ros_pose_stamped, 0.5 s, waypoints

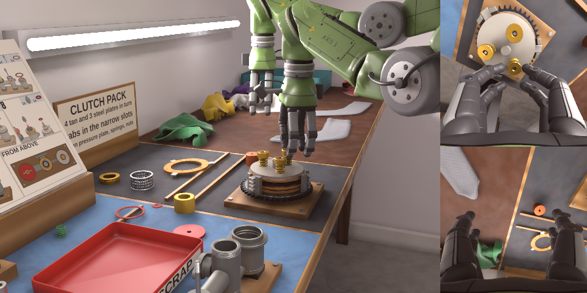R 455 -338 141, 1 0 -100, -12 99 0, 126, tips 18 -74 147, 18 74 147, -18 74 147, -18 -74 147. L 336 -86 105, 0 0 -100, 34 -94 0, 27, tips 18 21 147, 18 -22 146, -18 -20 146, -18 20 146. Base. Camera 247 833 391, 25 -92 -29, -96 -26 -1
right_pose: {position: {x: 0.4548, y: -0.3380, z: 0.1410}, orientation: {x: -0.061, y: 0.998, z: 0.001, w: 0.003}}
right_gripper: {position: 0.1261}
right_thumb: {thumb_x: 0.0184, thumb_y: -0.0738, thumb_z: 0.1467}
right_index: {index_x: 0.0184, index_y: 0.0737, index_z: 0.1467}
right_middle: {middle_x: -0.0184, middle_y: 0.0737, middle_z: 0.1467}
right_ring: {ring_x: -0.0184, ring_y: -0.0737, ring_z: 0.1467}
left_pose: {position: {x: 0.3360, y: -0.0857, z: 0.1053}, orientation: {x: 0.985, y: 0.175, z: 0.001, w: 0.001}}
left_gripper: {position: 0.0270}
left_thumb: {thumb_x: 0.0183, thumb_y: 0.0213, thumb_z: 0.1469}
left_index: {index_x: 0.0184, index_y: -0.0218, index_z: 0.1461}
left_middle: {middle_x: -0.0184, middle_y: -0.0198, middle_z: 0.1465}
left_ring: {ring_x: -0.0184, ring_y: 0.0200, ring_z: 0.1464}
base: {forward: 0.0000, left: 0.0000, turn_left: 0.000}

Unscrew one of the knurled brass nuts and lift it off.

right_pose: {position: {x: 0.4548, y: -0.3379, z: 0.1411}, orientation: {x: -0.061, y: 0.998, z: 0.000, w: 0.003}}
left_pose: {position: {x: 0.3355, y: -0.0814, z: 0.1049}, orientation: {x: 0.999, y: 0.047, z: 0.001, w: 0.001}}
left_gripper: {position: 0.0042}
left_thumb: {thumb_x: 0.0185, thumb_y: 0.0082, thumb_z: 0.1431}
left_index: {index_x: 0.0184, index_y: -0.0056, index_z: 0.1419}
left_middle: {middle_x: -0.0184, middle_y: -0.0039, middle_z: 0.1416}
left_ring: {ring_x: -0.0184, ring_y: 0.0041, ring_z: 0.1416}
base: {forward: -0.0004, left: -0.0001, turn_left: 0.000}
